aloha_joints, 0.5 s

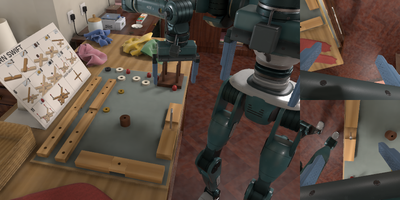R joints 89 56 -82 129 93 -94 -152, 348 -190 237, 2 2 -100, 72 -69 0, 110. L joints 118 21 -95 72 -67 102 -127, 503 98 416, 0 0 -100, 0 100 0, 110. Torso joints 479. Base. Camera 890 199 645, -59 -54 -59, -67 74 0
[2.055, 0.360, -1.656, 1.263, -1.162, 1.788, -2.212, 1.00, 1.553, 0.974, -1.433, 2.257, 1.625, -1.648, -2.661, 1.00, 0.479, 0.000, 0.000, 0.000]

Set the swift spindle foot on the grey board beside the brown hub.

[2.054, 0.360, -1.656, 1.265, -1.163, 1.787, -2.211, 1.00, 1.541, 0.971, -1.448, 2.259, 1.619, -1.656, -2.666, 1.00, 0.480, 0.000, 0.000, 0.000]
